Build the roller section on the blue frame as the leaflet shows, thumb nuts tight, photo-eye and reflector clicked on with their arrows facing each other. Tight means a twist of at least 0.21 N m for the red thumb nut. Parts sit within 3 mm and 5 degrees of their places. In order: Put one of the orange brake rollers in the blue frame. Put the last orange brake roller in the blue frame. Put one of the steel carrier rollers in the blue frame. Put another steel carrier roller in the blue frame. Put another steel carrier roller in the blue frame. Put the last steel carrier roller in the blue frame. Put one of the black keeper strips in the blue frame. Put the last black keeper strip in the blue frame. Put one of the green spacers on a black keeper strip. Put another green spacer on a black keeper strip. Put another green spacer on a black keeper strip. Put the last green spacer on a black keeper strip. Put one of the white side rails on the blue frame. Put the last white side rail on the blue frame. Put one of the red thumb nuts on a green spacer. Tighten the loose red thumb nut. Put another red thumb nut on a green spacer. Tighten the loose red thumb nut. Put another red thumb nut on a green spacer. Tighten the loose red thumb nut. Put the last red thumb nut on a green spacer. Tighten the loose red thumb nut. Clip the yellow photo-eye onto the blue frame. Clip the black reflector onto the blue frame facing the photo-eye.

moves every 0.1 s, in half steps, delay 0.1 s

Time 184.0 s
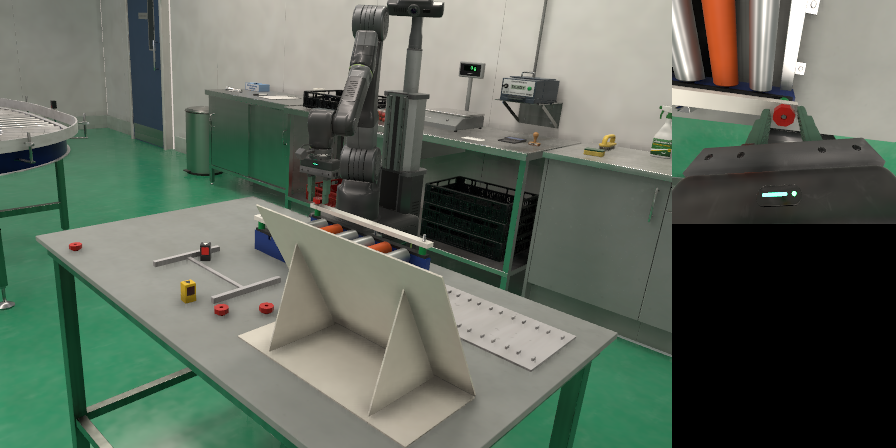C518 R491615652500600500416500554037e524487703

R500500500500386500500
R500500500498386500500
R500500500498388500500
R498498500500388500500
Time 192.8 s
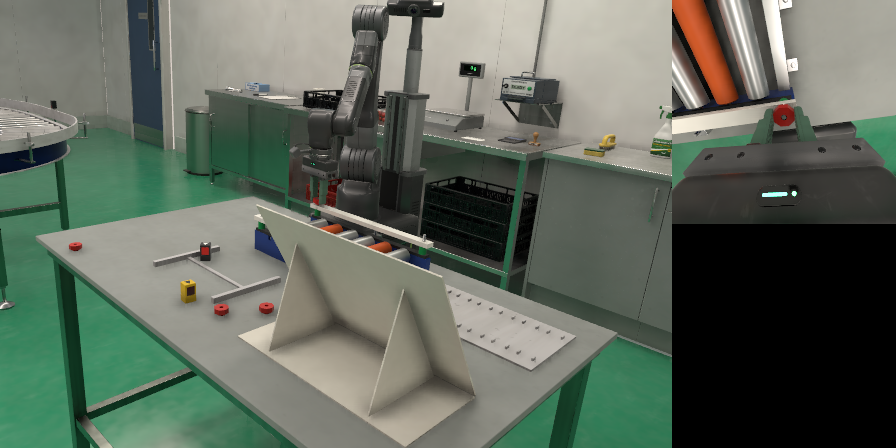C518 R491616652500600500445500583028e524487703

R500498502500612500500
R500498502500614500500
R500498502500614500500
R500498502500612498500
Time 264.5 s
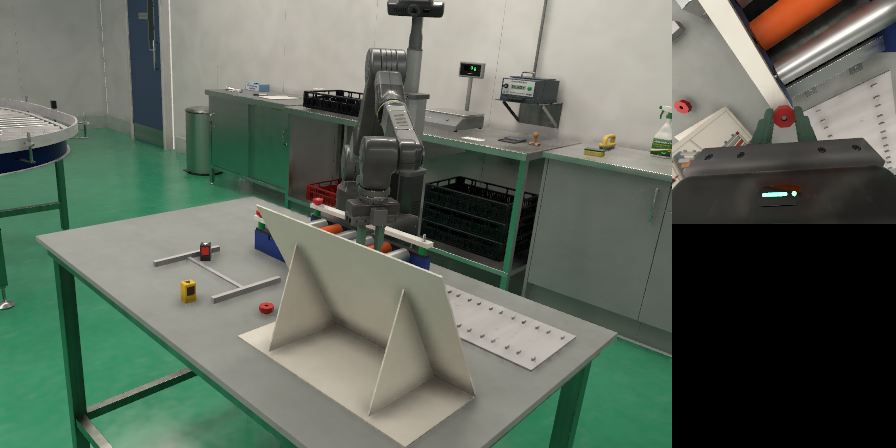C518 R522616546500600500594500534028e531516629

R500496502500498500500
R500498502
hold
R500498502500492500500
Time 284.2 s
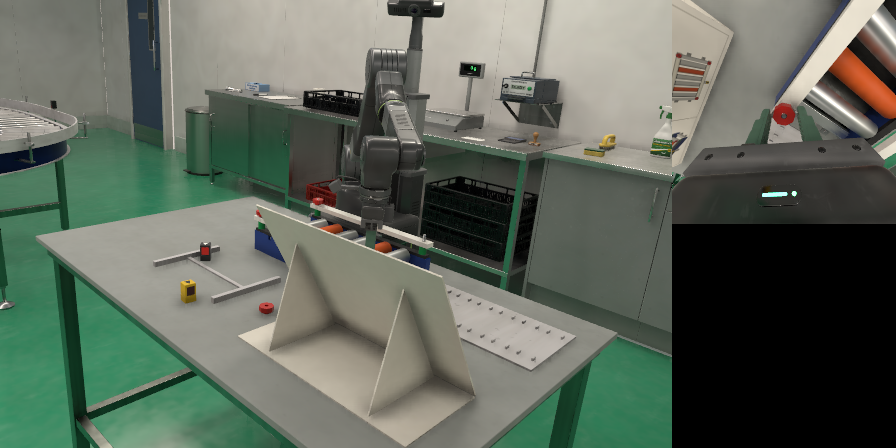C518 R522615546500600500500500600037e531516629

R500498502500388500500
R500498504500388500500
R500498504500386500500
R500498502500386500500
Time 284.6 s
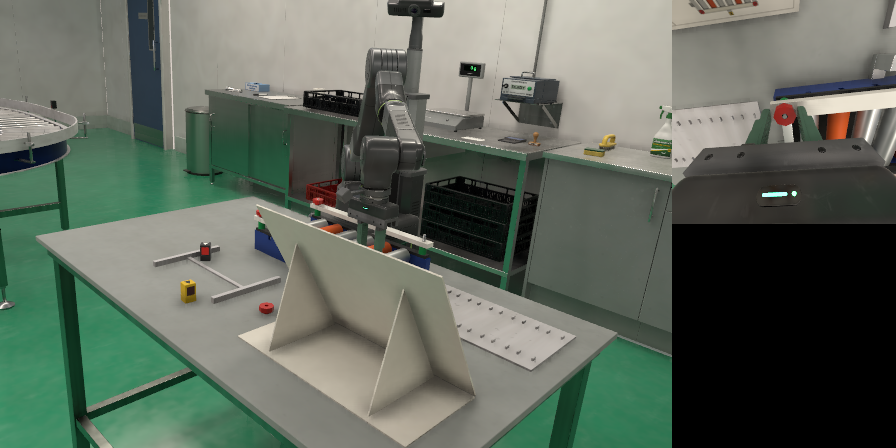C518 R522615546500600500425500566037e531516629

R498498502500388500500
R498498502500388500500
R500498504500388500500
R500498504500388500500
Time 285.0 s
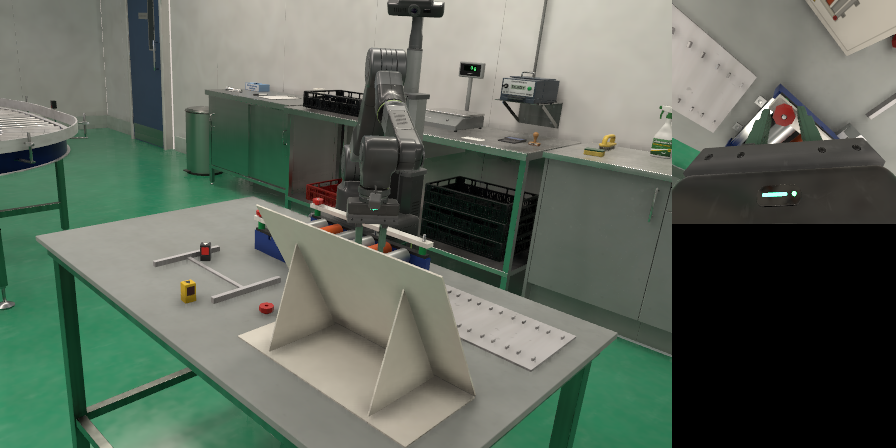C518 R522615546500600500401500486037e531516629

R500498502500386500500
R500498502500386500500
R500498502500388500500
R500498504498388500500
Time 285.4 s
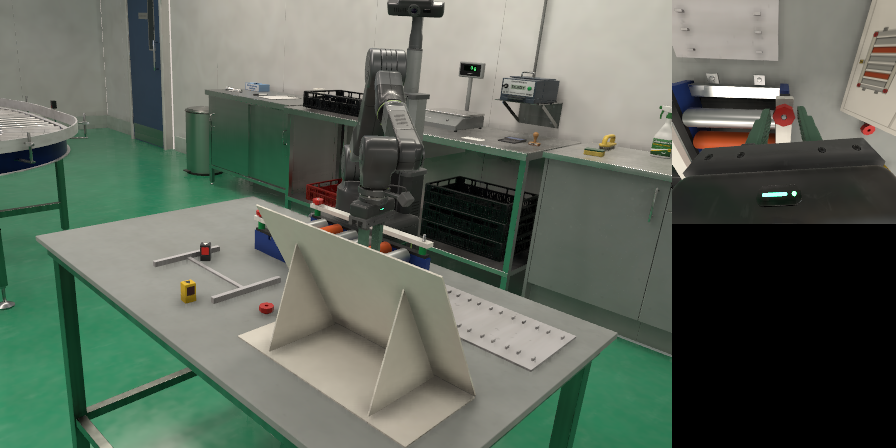C518 R522616546500600500446500416037e531516629

R500498504498388500500
R500498504500394500485
R500498502500434500500
R500498502500478500500
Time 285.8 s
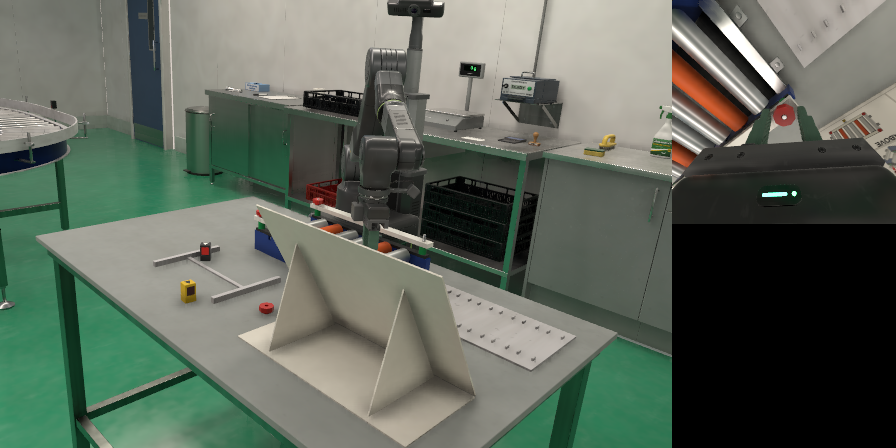C518 R522615546500600500526500403037e531516629

hold
hold
hold
R500498502498508500500
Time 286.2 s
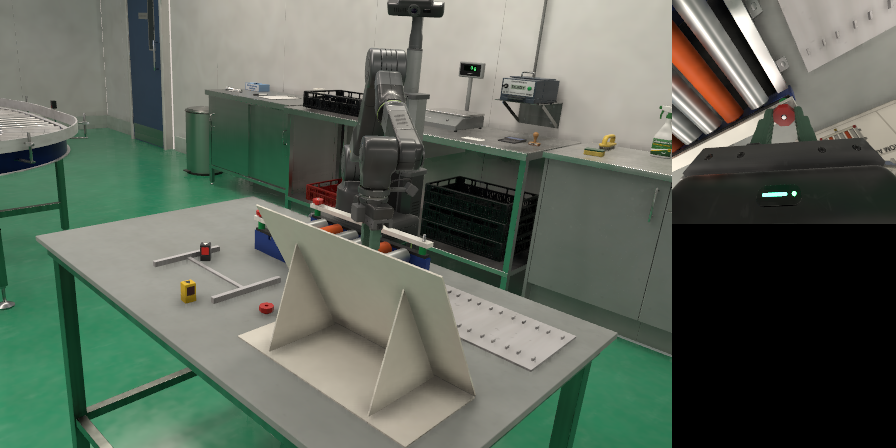C518 R522615546500600500535500406028e531516629

R500498502498546500500
R500498502500588500500
R500498502500608500500
R500498502500612500500
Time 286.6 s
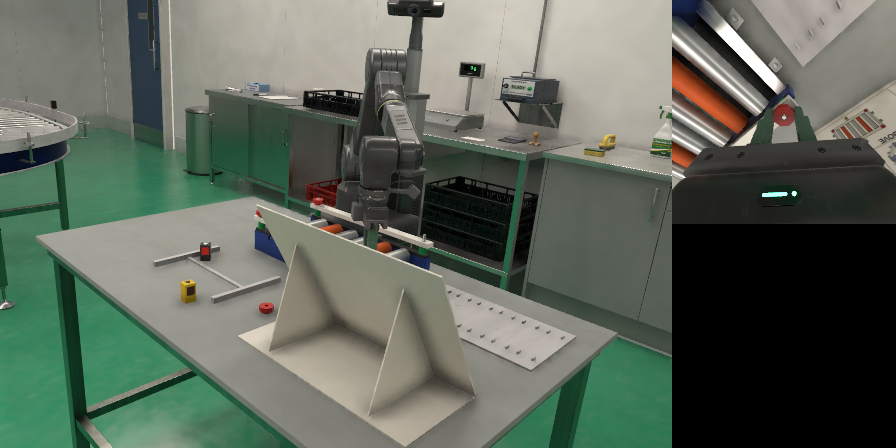C518 R522615546500600500501500400028e531516629

R500498502500612500500
R500498504500612500500
R500498504500612500500
R500498504500612500500
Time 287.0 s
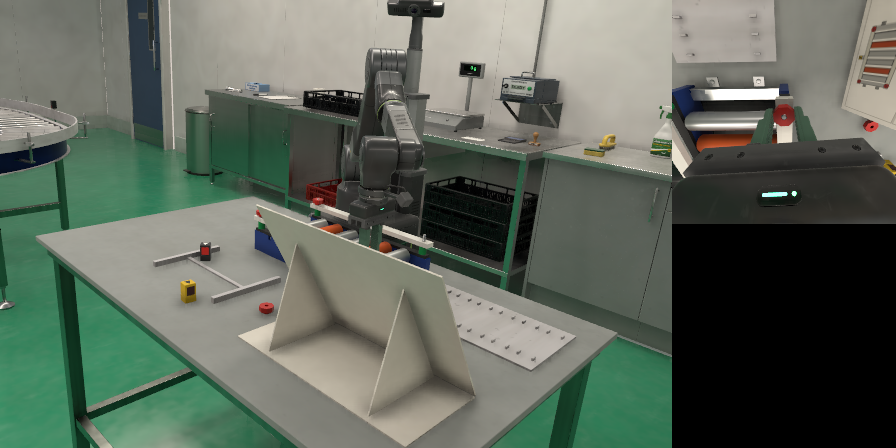C518 R522616546500600500426500433028e531516629

R500498504500612500500
R500498504500612500500
R502498504500612500500
R502498504500612500500
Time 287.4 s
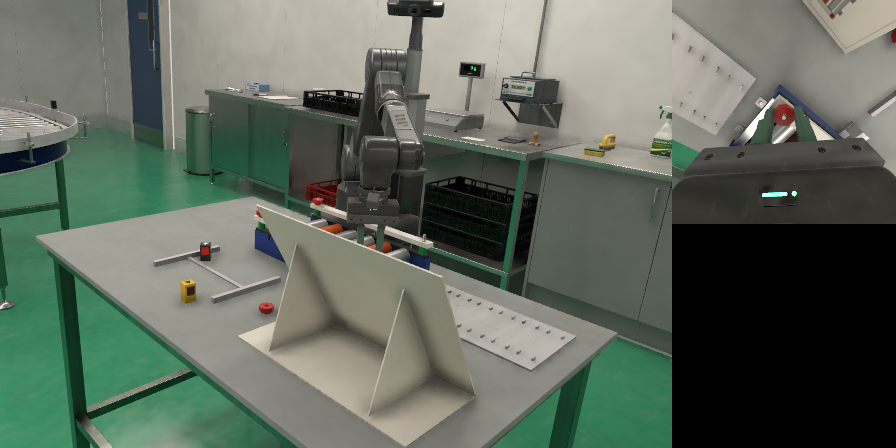C518 R522616546500600500401500511028e531516629

R502496504500612500500
R502496504500612500500
R502496504500612500500
R502496504500612500500
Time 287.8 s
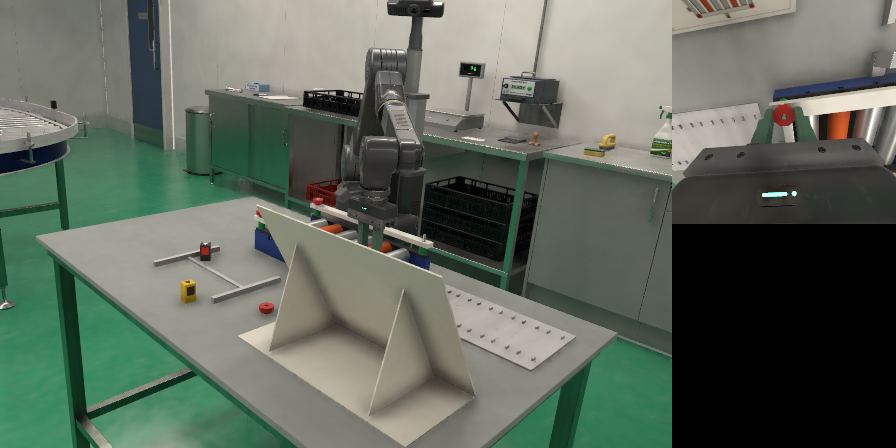C518 R522616546500600500443500582028e531516629

R502496504500612500500
R502496502500610498500
R502496502500610500500
R502496502500612500500
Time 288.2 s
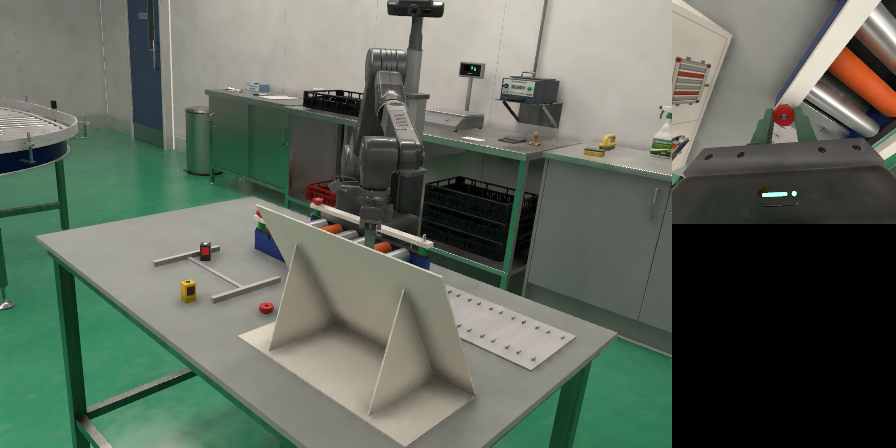C518 R522616546500600500523500597028e531516629

R502496502498614500500
R502496502498606500500
R502496502500568500500
R500496504500528500500
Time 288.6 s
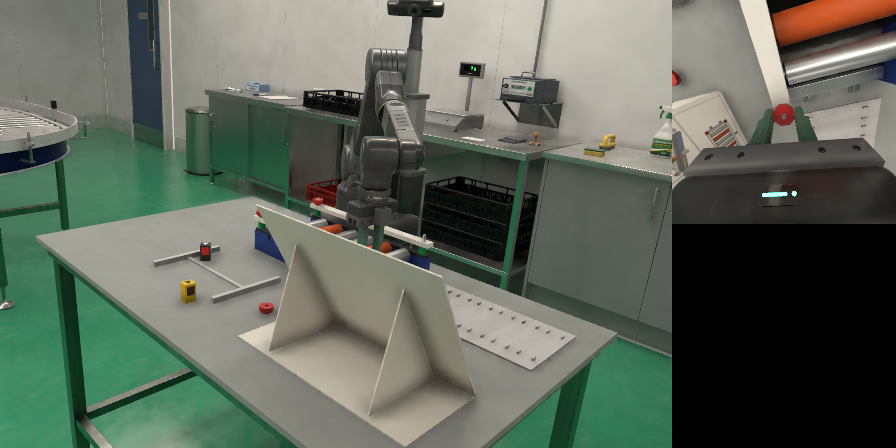C518 R522616546500600500586500550030e531516629

hold
hold
R500496504500502500514
R500496504500502500510
hold
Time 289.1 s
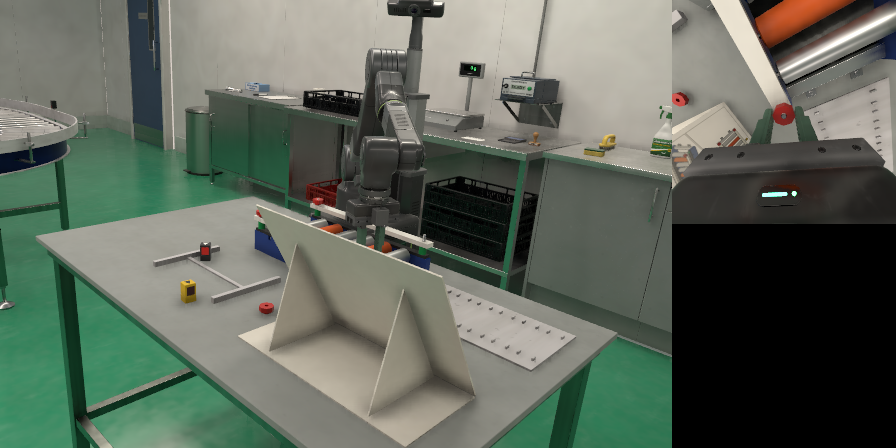C518 R522616546500600500592500540030e531516629

hold
R500496502
R500480502
R500462502500496500500
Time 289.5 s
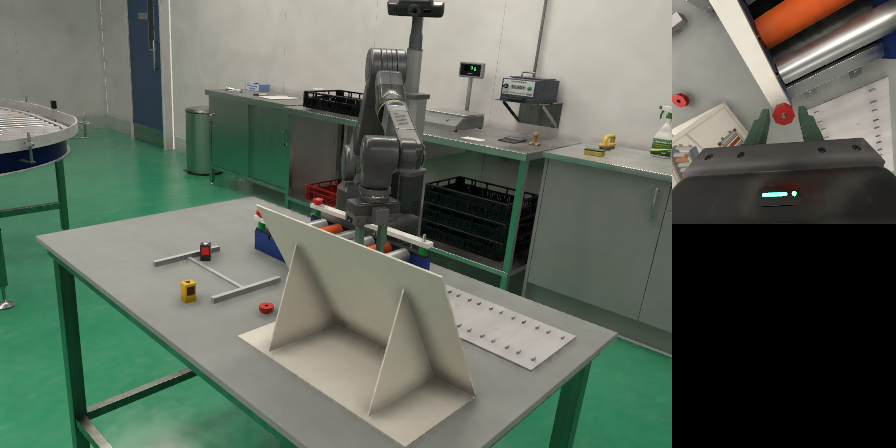C518 R522615546500600500592500539040e531516629

R496456502498490498500
R490462500498486498500
R484476495498476500500
R484490495498470500500
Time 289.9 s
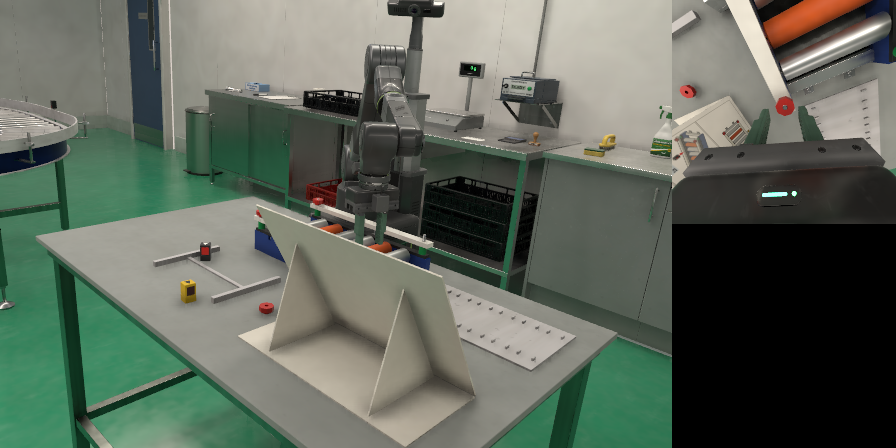C518 R521607546500600499589500545040e530514632

R490498498498480500500
R496498500
hold
hold
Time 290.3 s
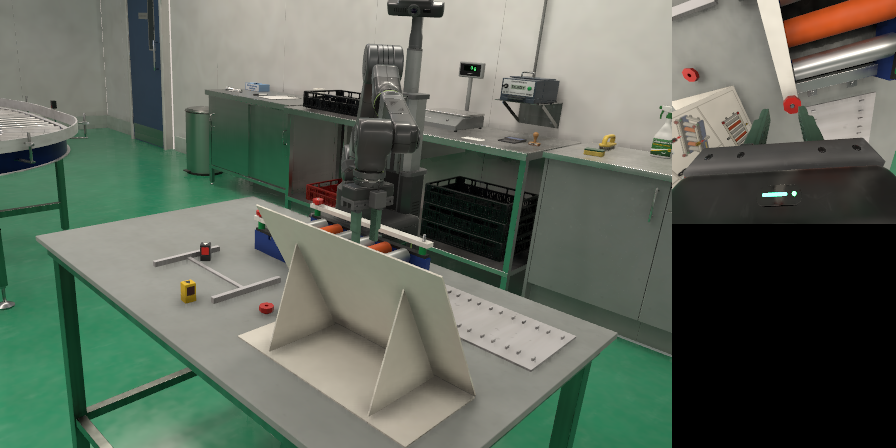C518 R519606544500600498582501557040e529514632

R490500498500484500505
R480502495498468498500
R478502493496462498500
R478500495496462500500
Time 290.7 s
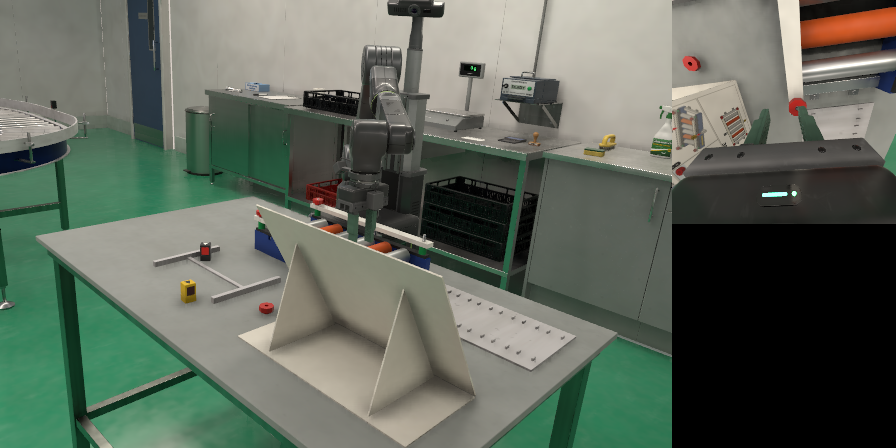C518 R516607543502600498572501569040e528515631

R480500495496462500500
R478502493496464500500
R478502493496464500500
R480502493496462500500
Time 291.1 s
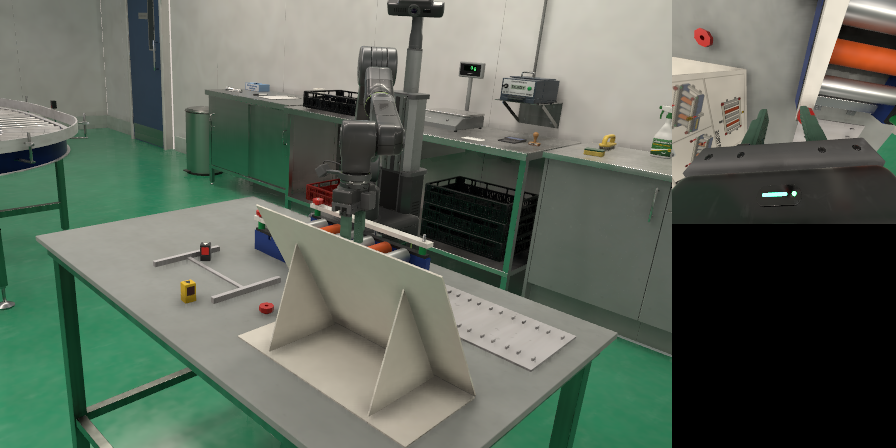C518 R511608541502600495550503587045e525516630

R480500495496464500503
R478500495496464500500
R478500495496464502500
R478502493496464502494
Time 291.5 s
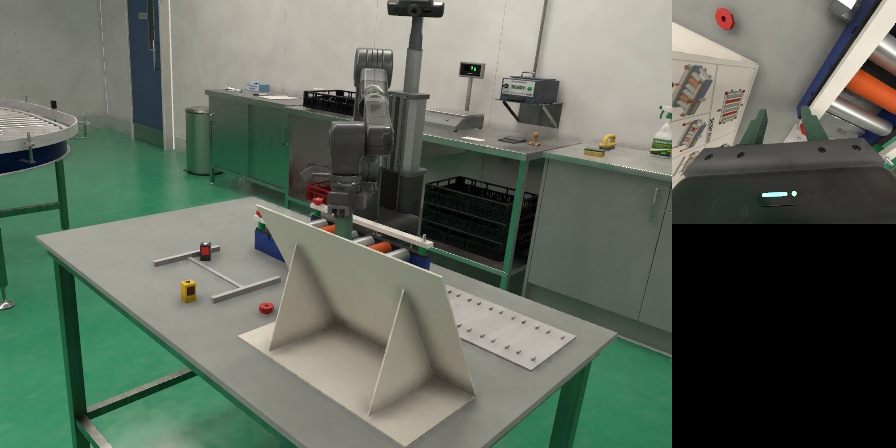C518 R506608539504600493523506597048e523517629

R478502493496464500500
R478500495496462500500
R480500495494462502504
R480502495494464502500
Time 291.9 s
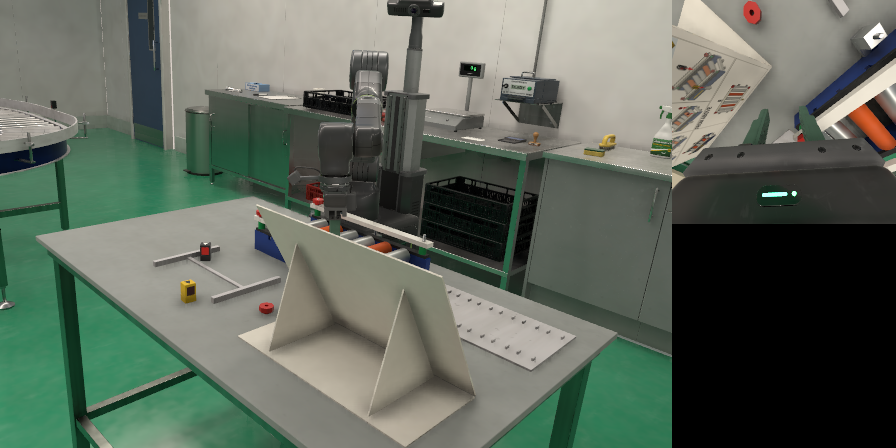C518 R501609537505600492495509599042e520518627

R478502493496464502500
R478502493496464502500
R480500493494464502500
R480500495494464502500
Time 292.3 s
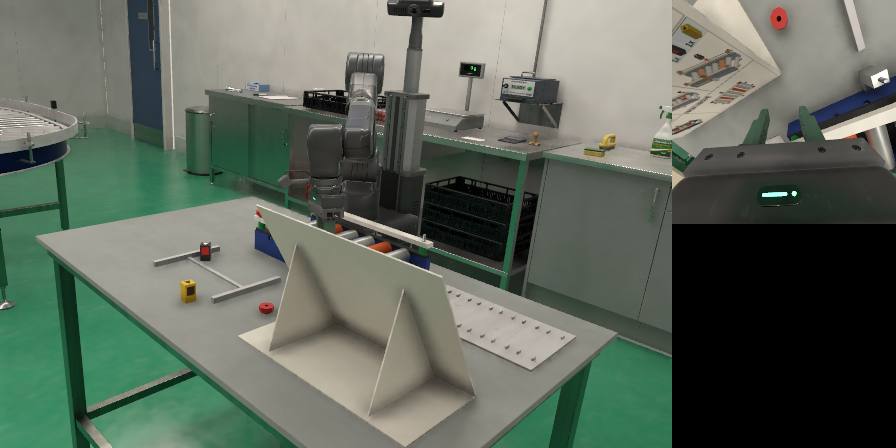C518 R497610535506599490467512594042e517520626

R478500495494464502500
R478502493494464504500
R478502493494464504500
R480502495494464504500
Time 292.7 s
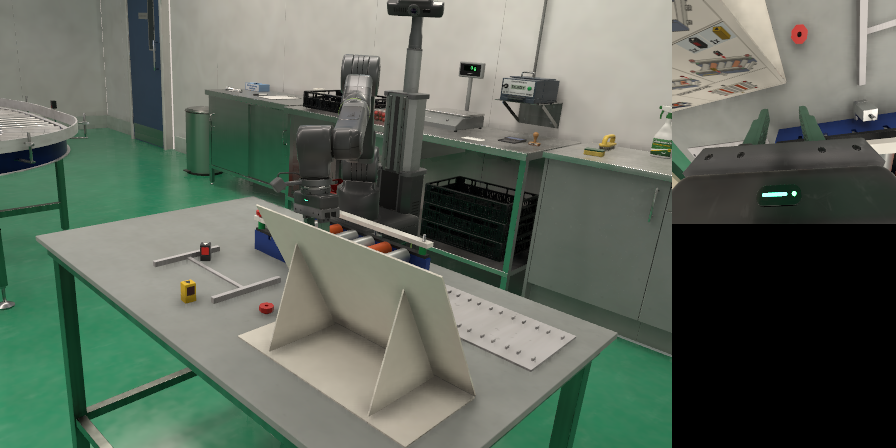C518 R492610533507599487443514581042e515521625

R478500495494464502500
R478500493494464502500
R478500493494464504500
R480502495494464504500
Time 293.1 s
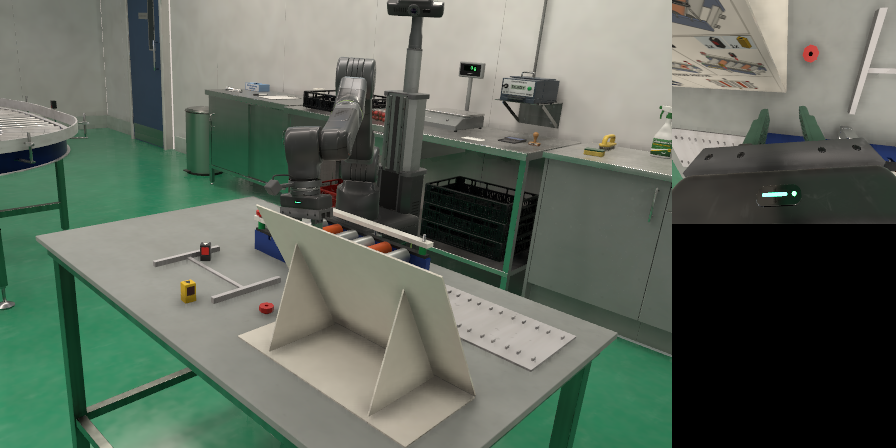C518 R487611531508599485422516561042e512523623

R480502495494464504500
R478500493494464504500
R478500493494464504500
R478500495494464504500
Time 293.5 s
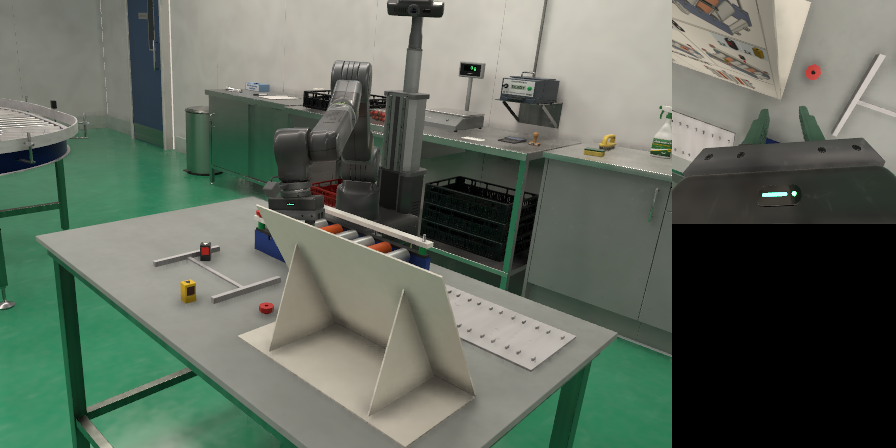C518 R482612529510598484408515536042e509525622

R478502495492464506500
R480502495492464506500
R480500493494464504500
R478500493494464504500
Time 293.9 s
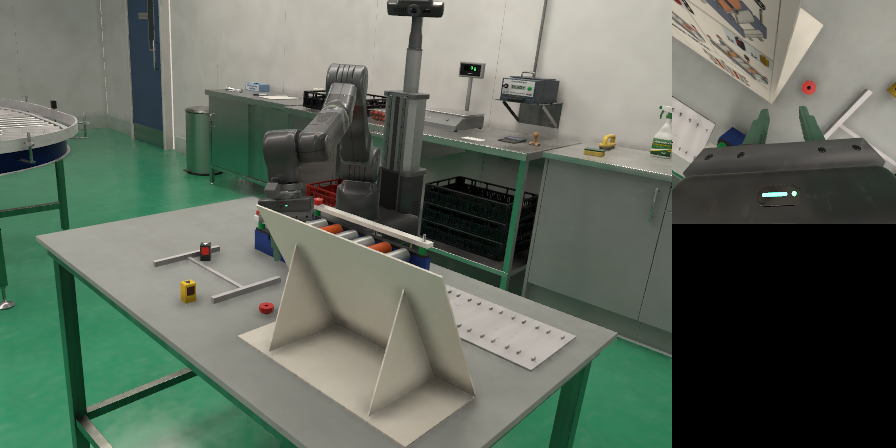C518 R478612528510598482401512509042e506527621

R478502495492464506500
R480500495492464506500
R480502493492464506500
R478510493492466506500
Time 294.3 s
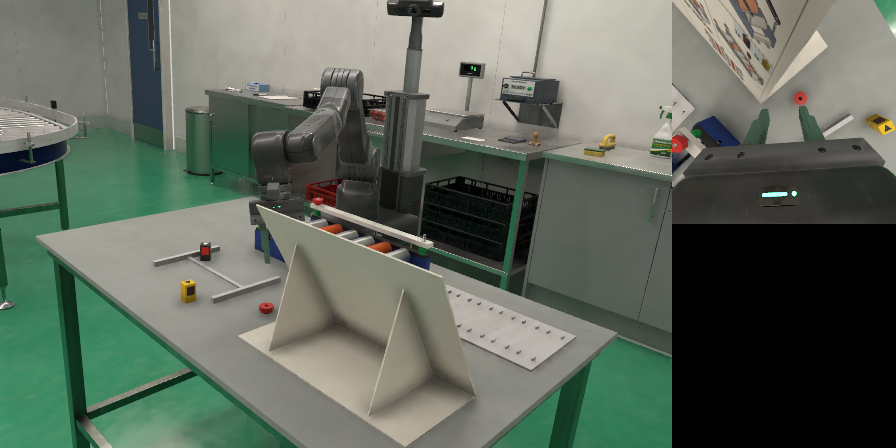C518 R473613526512597480402508481042e503530619

R478522495492466506500
R480536495494468506500
R484554495494474504500
R490566496494480504500
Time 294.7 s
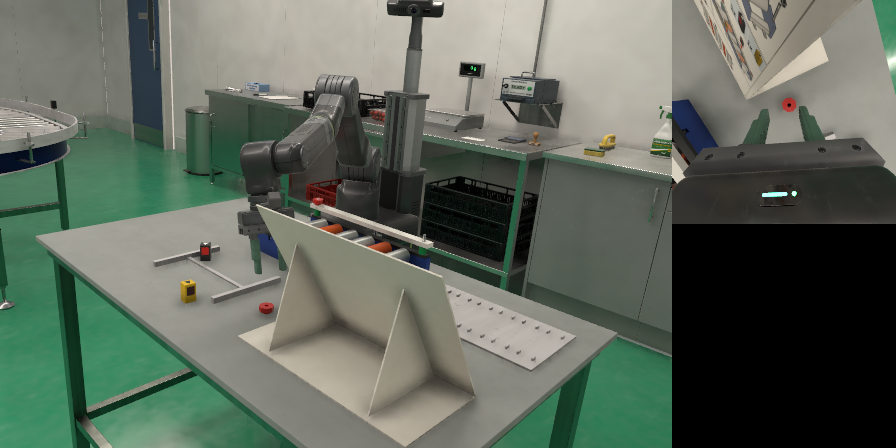C518 R468620524513597478410502457042e500534617

R494556502
R498540504
R500522502500498500500
R500512502
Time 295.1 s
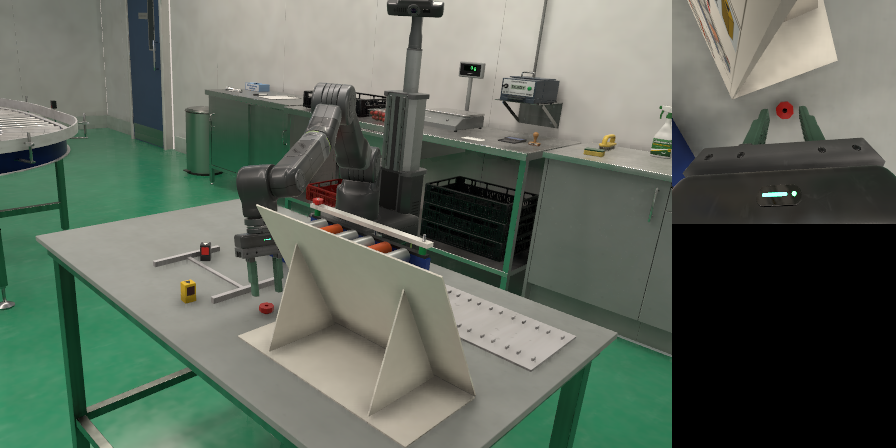C518 R467631523513597478413500451042e499539614

hold
hold
hold
R500516502
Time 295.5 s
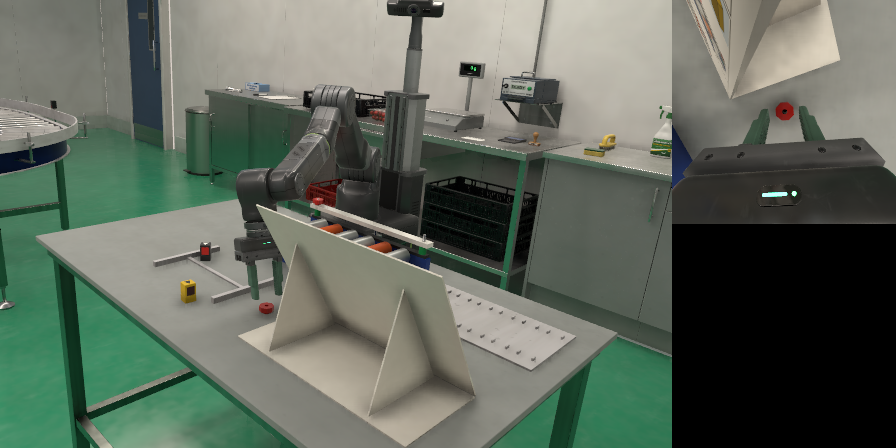C518 R467632523513597478413500450042e498540614

R500534502500502500500
R500538504
R500528504498500500500
R500516504
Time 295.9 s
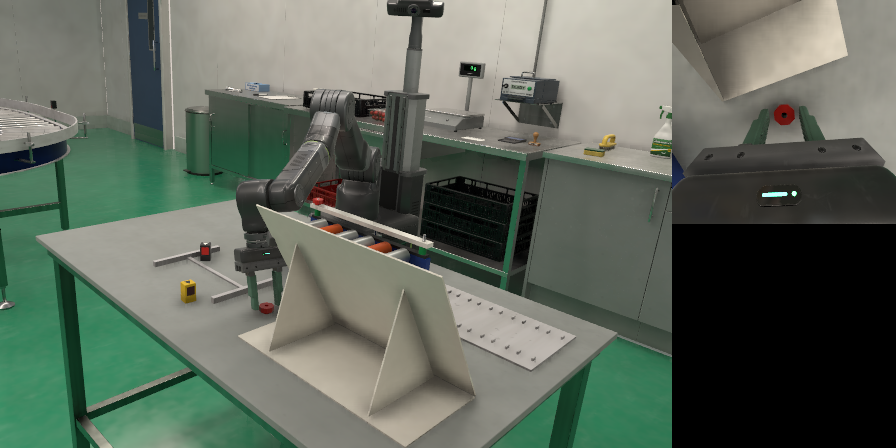C518 R467639523513597478413500451042e498543612

hold
hold
R500496502500500500471
hold
R500498502
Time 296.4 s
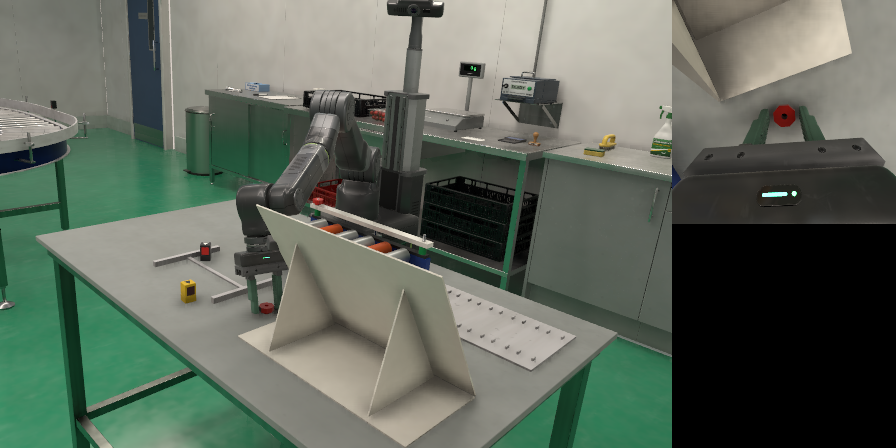C518 R467641523513597477413500451042e498543612

hold
hold
hold
R500478504
R504452506
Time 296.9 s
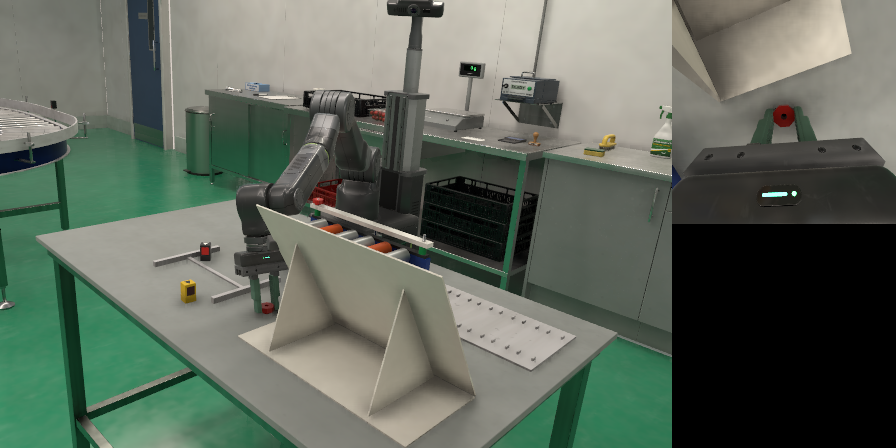C518 R467641523513597477413500451028e498543612

R521426515500494500500
R539414528500486502500
R560420539502480502500
R576436550502476502500
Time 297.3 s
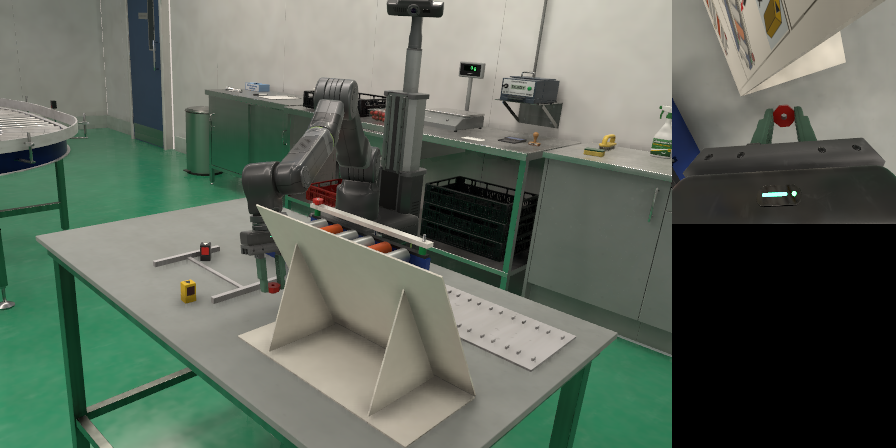C518 R472627526513597478416499446028e501534617

R585452556502472502500
R591462560502470502500
R593472560504470500500
R593476560504470500500
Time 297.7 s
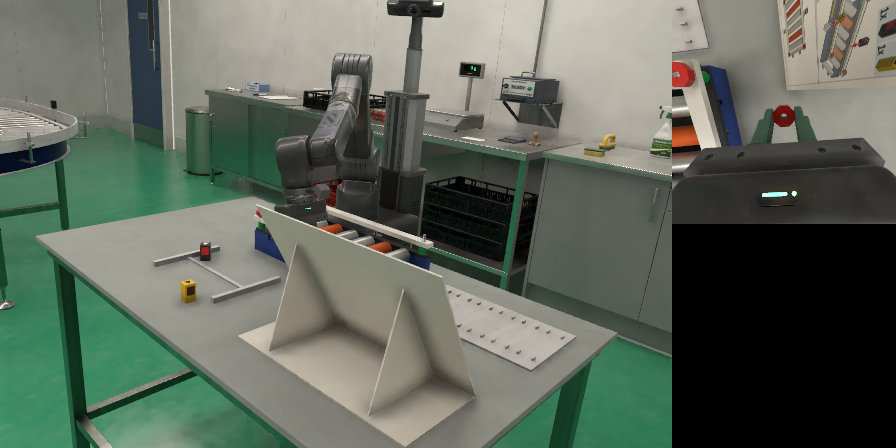C518 R490616538516597482428498430028e511519627

R593476562502470500500
R593474562500470500500
R593474562502470500500
R593476562502470498500
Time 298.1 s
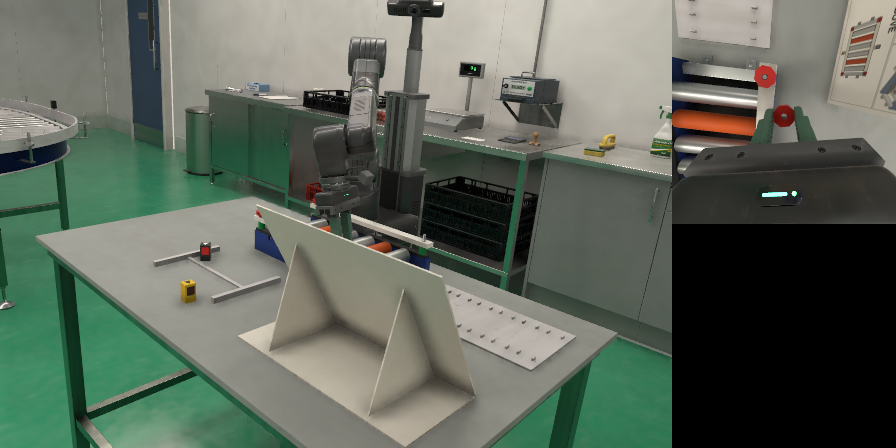C518 R510611551519597487446499416028e520509638

R593476560500470498500
R593476562500468498500
R593476562502468498500
R593476560500470498500
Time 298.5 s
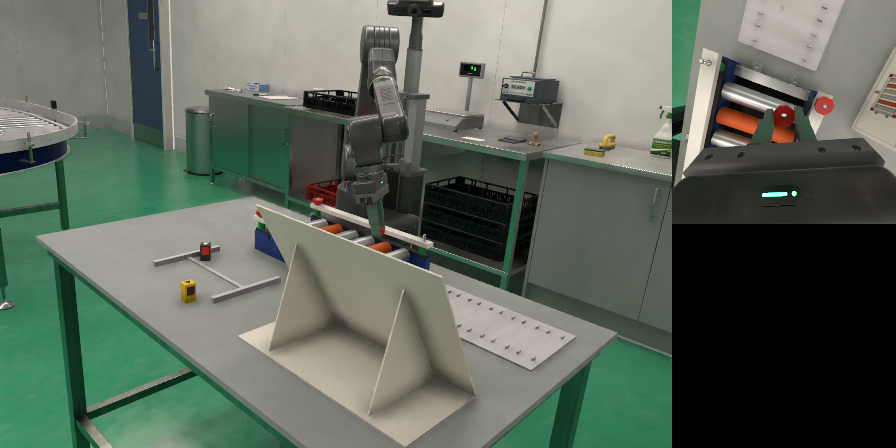C518 R531606564522597492467500406028e528502648

R593476560500470496500
R591476560500470496500
R579484552500474496500
R562496541500480496500
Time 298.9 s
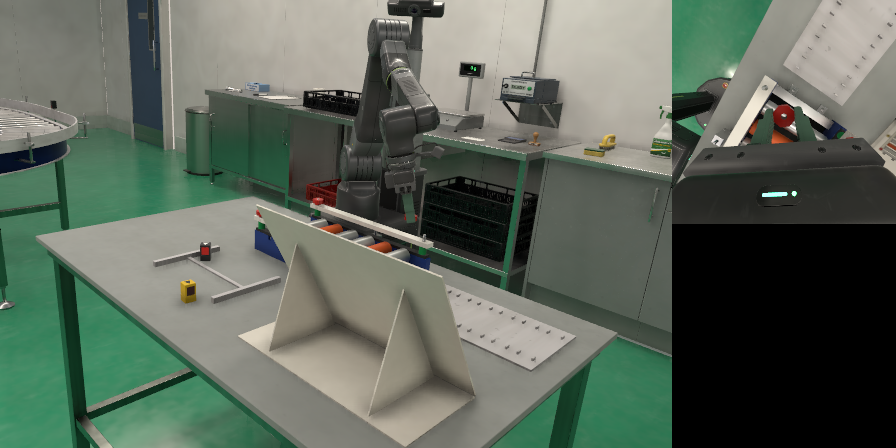C518 R551601577524597497489500401028e534497659

R535512524500488498500
R512522509
R500516502
hold
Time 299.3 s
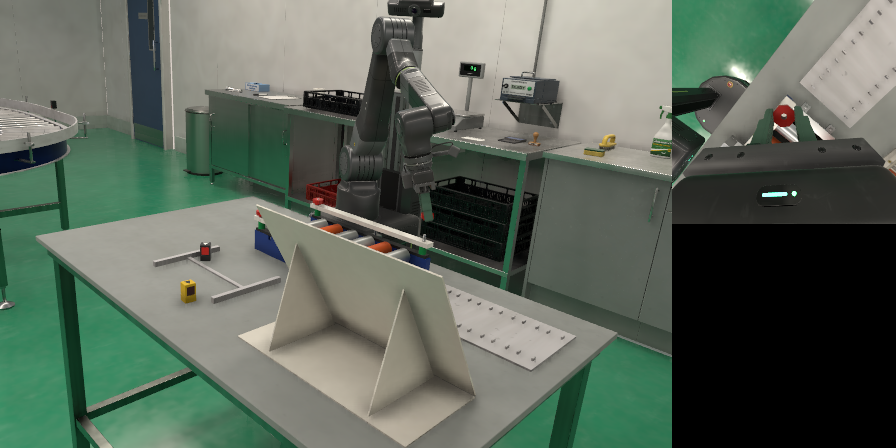C518 R560603582526597500499500400028e537496661

R498498502
hold
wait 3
R498500500
hold
